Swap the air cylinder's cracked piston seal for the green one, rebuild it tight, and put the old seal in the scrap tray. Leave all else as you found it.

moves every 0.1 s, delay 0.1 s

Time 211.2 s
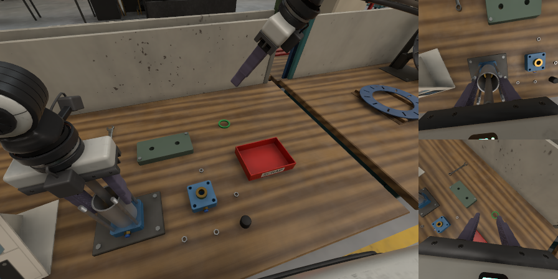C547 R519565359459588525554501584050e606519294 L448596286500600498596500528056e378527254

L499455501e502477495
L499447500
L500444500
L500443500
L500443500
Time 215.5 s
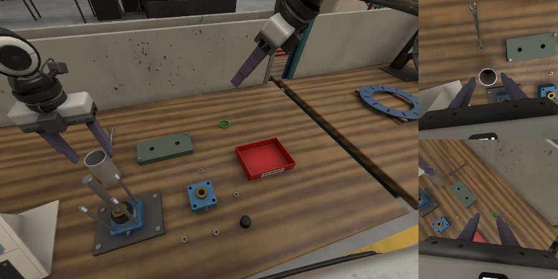C547 R519566359459588525554501584050e606519295 L423595318500600499596501529074e379527255

L520450476499481500500e503475493
L524455468499476500466e502477491
L528463462499471500500e502478490
L531472459499468500500e503479491
L531484459499468499500e503483492
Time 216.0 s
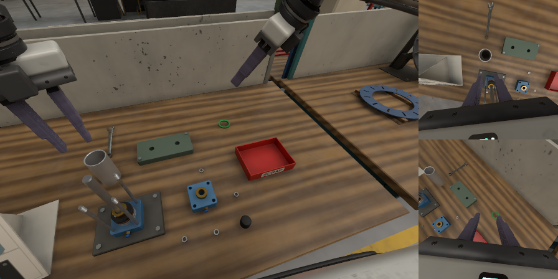C547 R519566359459588525554501584050e606519295 L434569304500600499578501563034e381514251

L528494462499470499500e502486493
L521501471499477499500
L514503482499486499500
L508504491499493499500
L503504497
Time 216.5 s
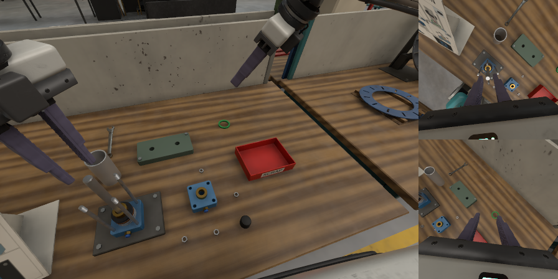C547 R519566359459588525554501584050e606519295 L446565287501600499540500592030e382507248

L501503500
hold
hold
hold
L500503500
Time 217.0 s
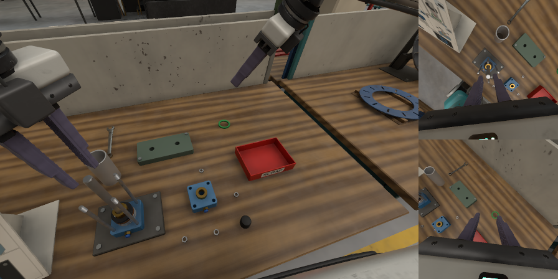C547 R519566359459588525554501584050e606519295 L447566286501600499538501592030e382507248

L501506500
L501511500
L500516500
L500518500
L500517501
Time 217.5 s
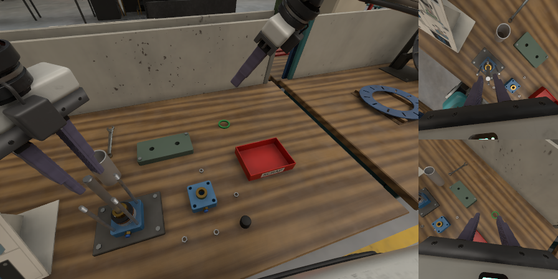C547 R519566359459588525554501584050e606519295 L447572286501600498538501592030e382509249

L500513500
L500509500
L500505500
L500503500
hold
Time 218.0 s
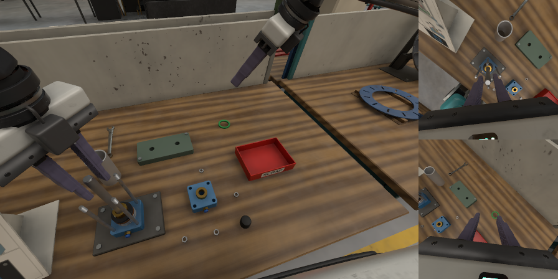C547 R519566359459588525554501584050e606519295 L447578286501600498538501592030e381512250

hold
L500500500500500500470
hold
hold
hold
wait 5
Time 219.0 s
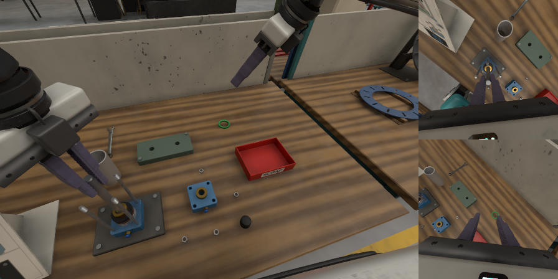C547 R519566359459588525554501584050e606519295 L447578286501600498538501592015e381512250

hold
R493500497500500501500 L500497500
R483500493501500502500 L500493500
R470500487502500503500 L500486500
R459499482503500504500 L501480500
R451502479504500505500 L501474500e504487496
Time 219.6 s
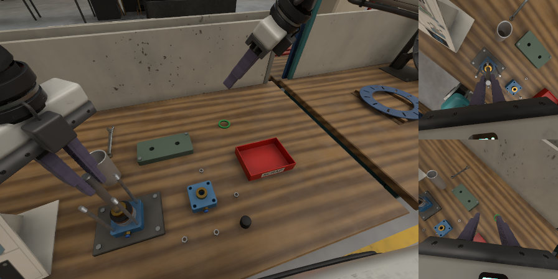C547 R512566356457586526554502584050e604519296 L447575286501600498538501592015e381511249

R448507477504500506500 L501469499e505485495
R449519477504500507500 L501462500e505485495
R452530477504500506500 L501456500e507484495
R455537478503500506500 L501452500e508483495
R457541479503500506500 L500452500e509483495
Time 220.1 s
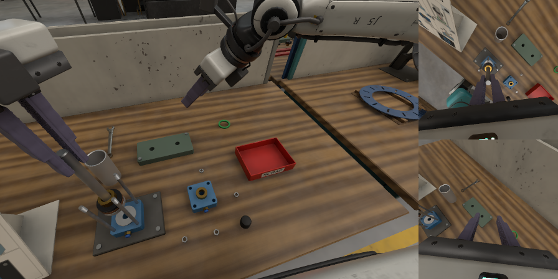C547 R484573344449580532554501584050e593518302 L448557286501600498538502592015e384503247

R460540480503500505500 L499455502e510483496
R462537483503499504500 L499460504501499500500
R470529490502500503500 L501470513501494500500
R480521498501500502500 L502481524501489500500
R488514503501500502500 L503490535501485500500
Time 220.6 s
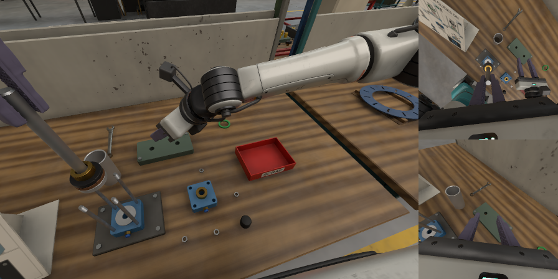C547 R463594334443574536554501584050e577528310 L447535289501600498535501594015e390495247

R493510504 L503497542501482501500
R496506504 L503508546500480501500
R498504502e496499501 L503519548501479500500e519503522
L503532547501480500500e516509522
R500500500 L503542545501480500500e514514524
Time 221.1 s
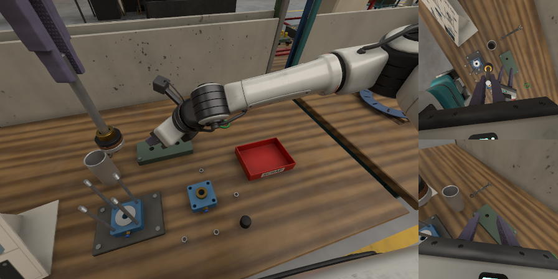C547 R458599336441573536554501584050e573532311 L449537312501600499501501600015e401494258

L502547543500481500500e514518524
L500547541500482500500e515520524
L500547540500482500500e517522524
L502544538501483501500
L503540532504487501500
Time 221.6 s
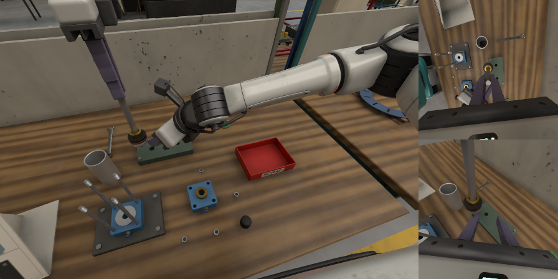C547 R460601336443574537555500584049e573532312 L449561335502600497465504594015e411504272

L501525519502491500500
L500512508
L500504502
L500500499
hold
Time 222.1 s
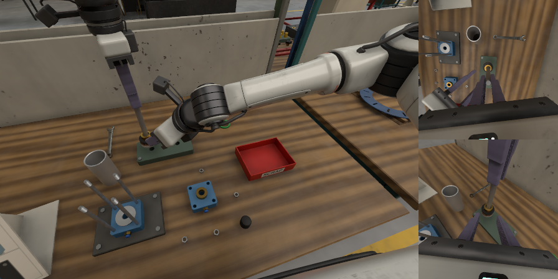C547 R458599336441573536554501584050e573532311 L449574344501600500452501588015e415511277

hold
hold
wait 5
L501501500
L502504500
L502506500
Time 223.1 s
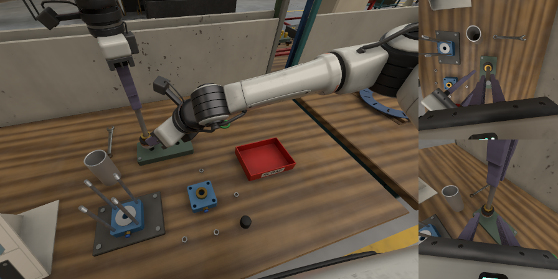C547 R458599336441573536554501584050e573532312 L449576344501600500452501588015e415511278

L502505500
L501504500
L501503500
hold
hold
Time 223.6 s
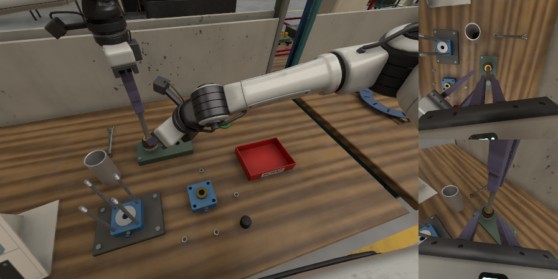C547 R458599336441573536554501584050e573532312 L450579345501600500452501588015e414513278

hold
L499499499
L499502498
L498505498
L497507497
L497505497499499500500
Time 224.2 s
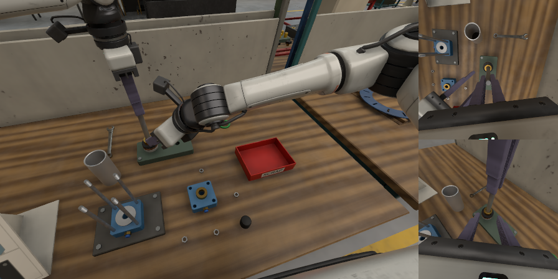C547 R458599336441573536554501584050e573532312 L450581344501600501452500588015e413513278

L498503498
hold
hold
R497503502 L499501498499500501515
R494507504 L499501498499500501509
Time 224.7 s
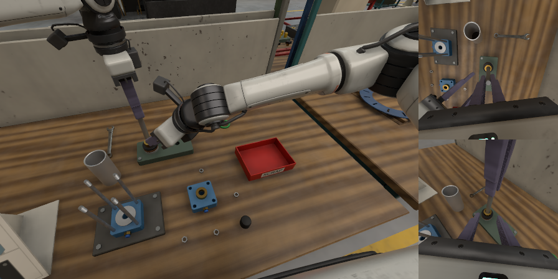C547 R458599336441572536554501584050e573532312 L449583344502600501452501588015e412515278

R488513507
R483518510
R482521510
R483520510
R486516508
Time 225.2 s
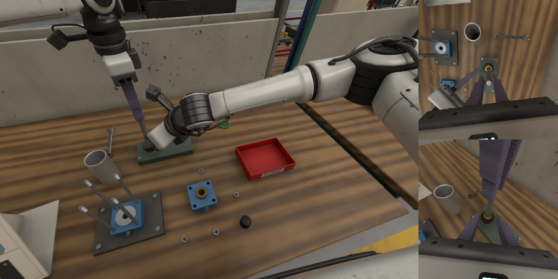C547 R451607340442573536554501584050e565538313 L449583344502600500452501588024e412515278

R490511506
R495506505
R498503503
hold
hold
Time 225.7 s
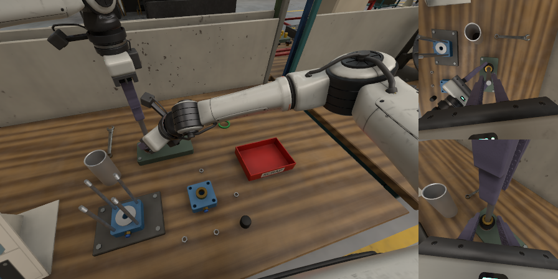C547 R447613343441573536554501584050e560542313 L449583344501600500452501588024e412515278

R500500500500500500460 L500500500500500500476
hold
hold
hold
hold
hold
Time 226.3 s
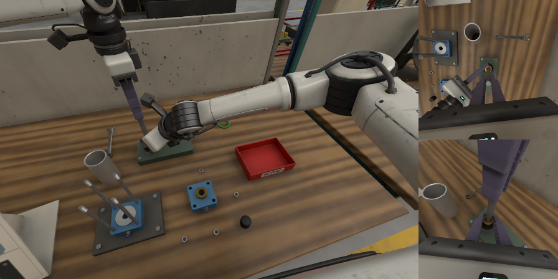C547 R446613343441573536553501584030e560542313 L449583344501600500452500588015e412515278

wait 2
R500499501 L501500500500515500500e501499500
Re498495500 L501500500500531500500e501499500
R500499500 L501500499499544500500
L501500499499553500500
L500500500499556499500
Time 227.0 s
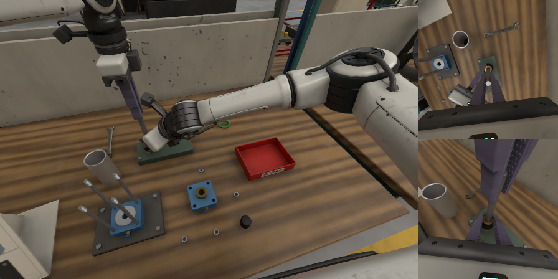C547 R447613343441573536554501584030e559541313 L449583344501600500491500600015e412515278

R500499499 L500500500499557499500e498505501
L500499499499557499500
L501499499499557500500
R500498500 L500499500500557500500e498506501
L500499500499557499500
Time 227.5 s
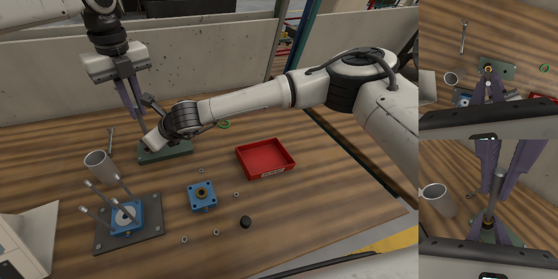C547 R447613343442573536554501584030e559541313 L450583344500600499584501554015e411519279

L500499500499557500500e500503500
L501499499500558500500
L501499499500558500500
L500499500500557500500e500503501
L500499500499557500500
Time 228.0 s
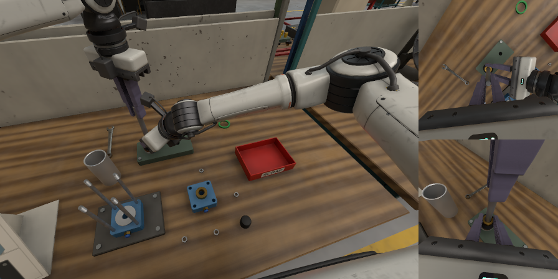C547 R447612343442573536554501584030e559541313 L451583343498600500586501449015e410521279

R501498500 L500499499500557500500
L501499499500557500500e499502500
R500498500 L501499499500557500500
L501500500500557500500
L500500500499557500500e501504501
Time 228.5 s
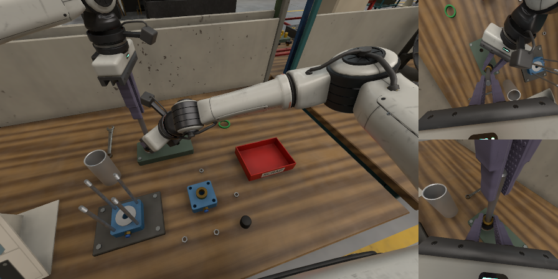C547 R447612343442573536554501584030e559541313 L450583342498600501495501400015e410523279

L500500500499557500500
R500498500 L501499499500558500500e500500500
L501499499500558499500
L501499499500556499500
L501499500500547499500
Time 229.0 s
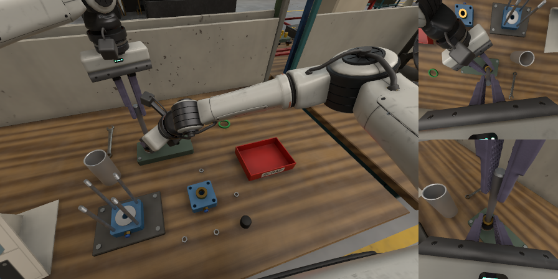C547 R447612343442573536554501584030e559540313 L449583342500600502409500459015e410524280

L501499499499536500514e500500499
L501499499499520500510
L501499499500507499500
hold
L499500500499497500500
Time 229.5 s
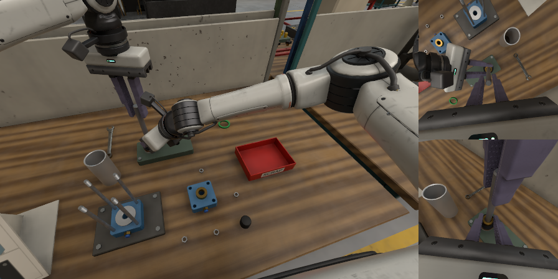C547 R447612343441573536554501584030e559541313 L449583343501600502401500514025e410525280

L499501500499485500500
L500501500500470500500
L500500500501457500500e499497499
L500499500500447500500
L500499500500443500500
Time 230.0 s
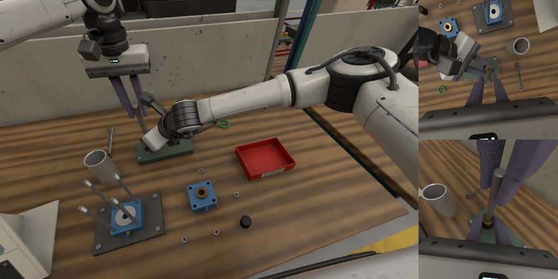C547 R447612343442573536554501584030e559540313 L449583343500600502404501472025e410525280

L500500500500443500500e500496499
L500500499500443500500
L500499499500443500500
L500500499500443500500e500495499
L500500499500442500500
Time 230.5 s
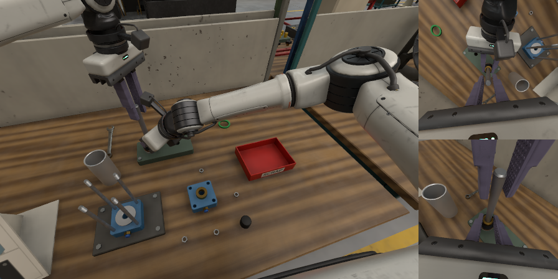C547 R447612343442573536554501584030e559540313 L450583342499600501480501402025e410524280

L501499500500442500500
L501499500500443500500e502496500
L500500500500443500500
L500499500500443500500e502493499
L500500500500442500500
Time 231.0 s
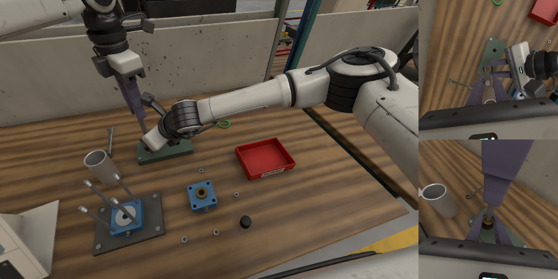C547 R447612343442573536554501584030e559540313 L451583343498600500579501438025e410521279

L500500500500442500500
L500500499500443500500e501496499
L500500499500443500500
L501500500500443500500
L500500500500443499500e501494499
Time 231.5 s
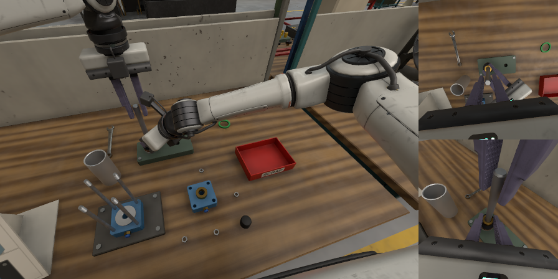C547 R447612343442573536554501584030e559540313 L451583344499600498591501542025e411519279

L500499500500443500500
L499499500500442500500
L500500499500442500500e500494497
L500500499501444500500
L500499499500453500500
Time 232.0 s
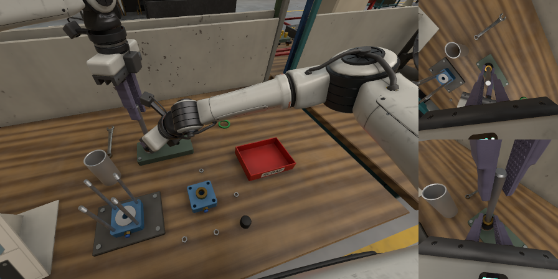C547 R447612343442573536554501584030e559540313 L449583344501600499503501600025e412516278

L499500500500464500475e502495499
L500500500500480500500
L501499500500494500500
L500499500500499500500
hold
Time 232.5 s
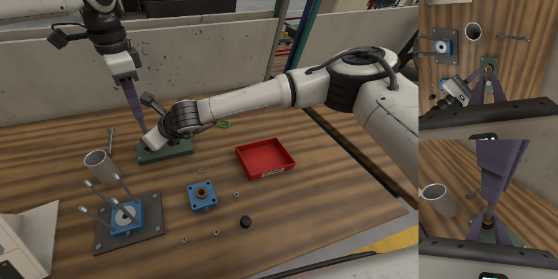C547 R447612343442573536554501584030e559540313 L449583344501600500450501586016e413514278

hold
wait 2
L501500499500515500500
L501500499500531500500
L501500499500544500500
L500500499499553499500e498505501
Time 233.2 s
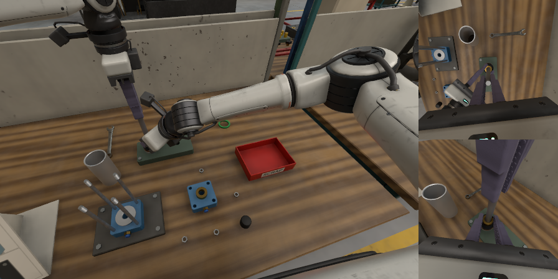C547 R447612343442573536554501584030e559541313 L449583344501600500471500596015e412515278

L500500500499556499500
L501500500500557500500
L501500499500558500500e498505501
L501500499499558499500
L501500500499557499500
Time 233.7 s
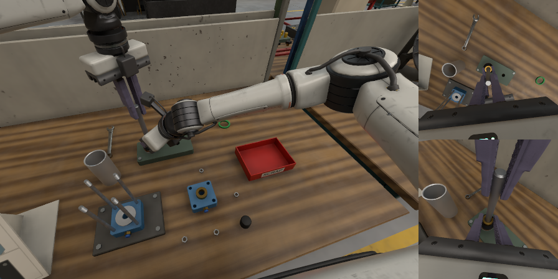C547 R447612343442573536554501584030e559541313 L450583344500600499569501572015e411518278

L501500500499557500500e500505501
R501499499 L501500499499557500500
L501500499499558499500e499503500
L500500499500558499500
R500498500 L500500499500557499500
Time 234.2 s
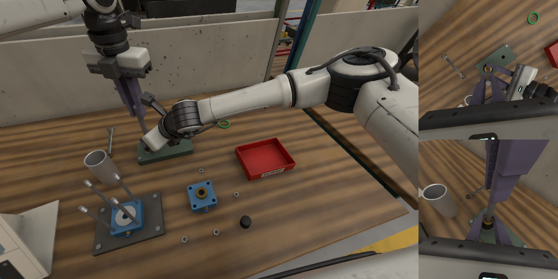C547 R447612343441573536554502584030e560541313 L451583343498600499596501471015e411520279

L500500499499557500500e500505501
L500500500500558500500
L501500500500558500500e501501501
R500499500 L501500500500557500500
L501500499500557500500
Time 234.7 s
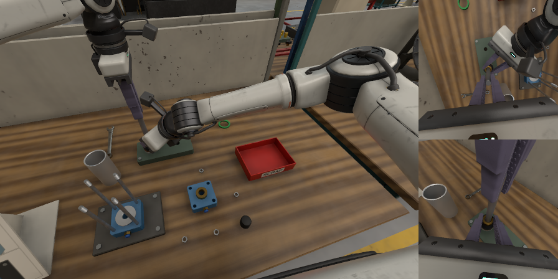C547 R447612343442573536554501584030e559540313 L450583342498600501517501402015e410523279

L501500499500558500500
L500500500499558499500e501502501
L500500500499558499500
R500499500 L501500500500557500500
L501500500500556500500
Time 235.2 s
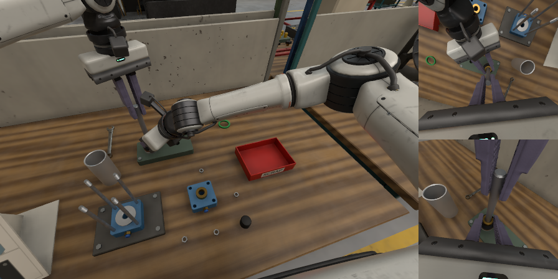C547 R447612343442573536554501584030e559540313 L449583342500600502420501440015e410525280

L501500499500548500500e500502501
R500499500 L501500499500537499514
L501500499499521499510
L501500500
hold
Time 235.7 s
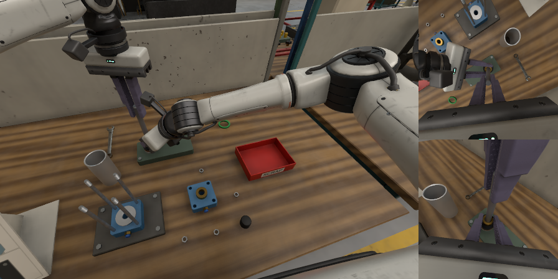C547 R447612343442573536554501584030e559540313 L449583343500600501401500513017e410526280

hold
hold
L500500500500497500500
L499500500501485500500
L499500500501471500500e499497500
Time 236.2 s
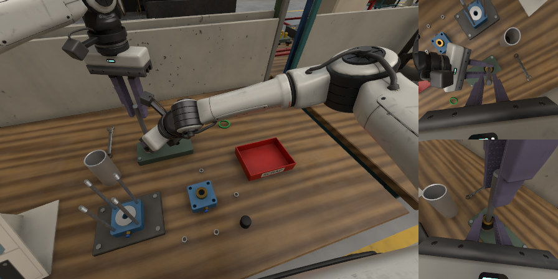C547 R447612343442573536554501584030e559540313 L449583343501600501401501512025e410526280

L500499500500457500500
L500499500500447500500e501495500
L500500500500443500500
L500500499500443500500
L500500499500443500500e501496500
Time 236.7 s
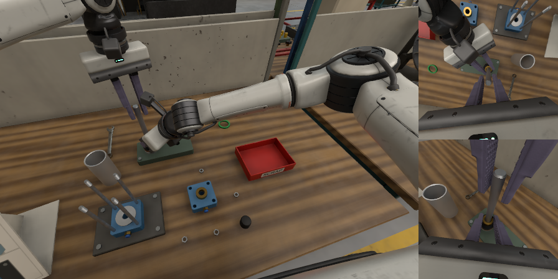C547 R447612343442573536554501584030e559540313 L449583342500600502425501434025e410525280

L500500500500443500500
L500499500500442500500e501495499
L500500500500442500500
L500500500500443500500
L500500500500443500500e501495499
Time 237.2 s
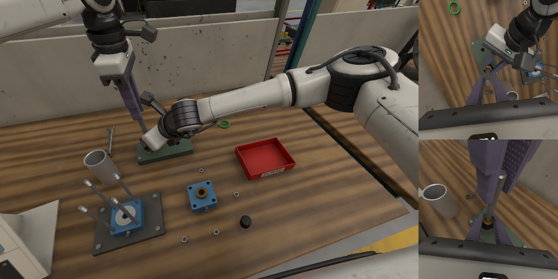C547 R447612343442573536554501584030e559540313 L450583342498600501525501403025e410523279

L500500500500443500500
L501499500500443500500
L500500499500442499500e500494499
L500500500500442500500
L500500500500443500500
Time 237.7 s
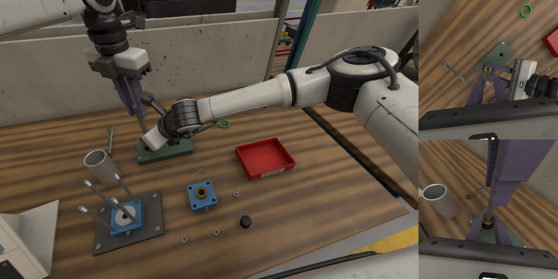C547 R447612343442573536554501584030e559540313 L451583343499600499598501478025e410520279

L501500500500443500500e501496499
L500500500500443500500
L500500500500443500500e502495499
L500500500500442499500
L500499500500442500500e502493498
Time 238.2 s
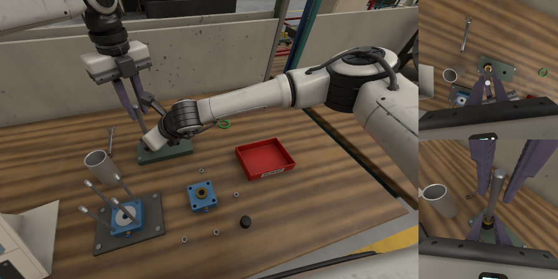C547 R447612343442573536554501584030e559540313 L450583344500600498555501583025e411518279

L500499500500443500500
L500500500500445500500
L500500499500452500500e501494498
L500499500501463500475
L500499500501480500500
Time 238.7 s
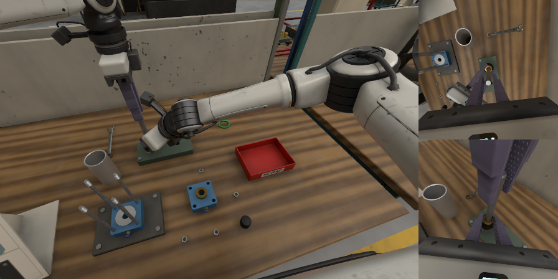C547 R447612343442573536554501584030e559540313 L449583344502600499466501594025e412515278

L500500500500494500500
hold
hold
hold
L500500499500515500500
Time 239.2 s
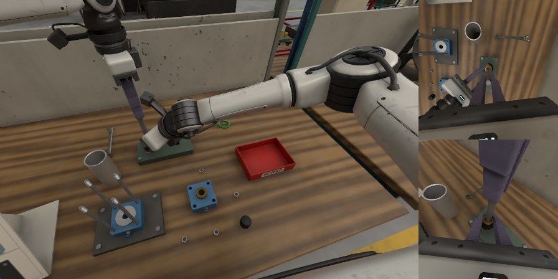C547 R447612343442573536554501584030e559540313 L449583344501600500450501586015e412514278

L500500499500531500500
L500500499499544500500e499505501
R500498500 L500500500499553500500
L500500500500556500500e499505502
L500500499500557500500
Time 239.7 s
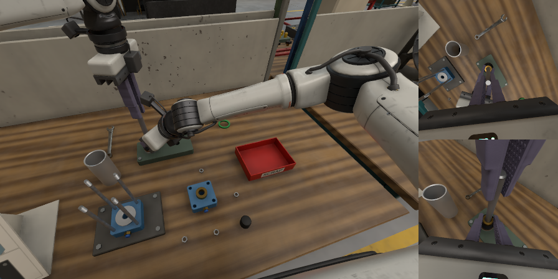C547 R447612343442573536554501584030e559540313 L450583344501600499521501598015e412516278

R500498499 L500500499500558500500
L500500500500558500500e499504501
L500500500500557500500
L500500500500557500500
L501500500500558500500e500505502
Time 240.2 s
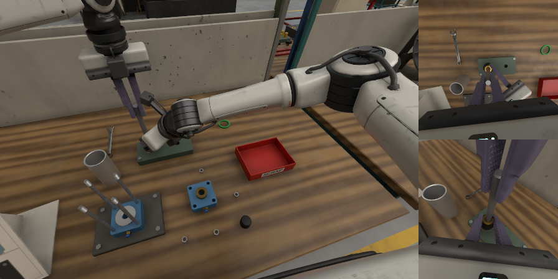C547 R447612343442573536554501584030e559540313 L450583344499600499597501525015e411519279

L501500500500558500500
L501500500500557500500e500503501
L501500500500557500500
L501500500500558499500
L501500500500558499500e498504500
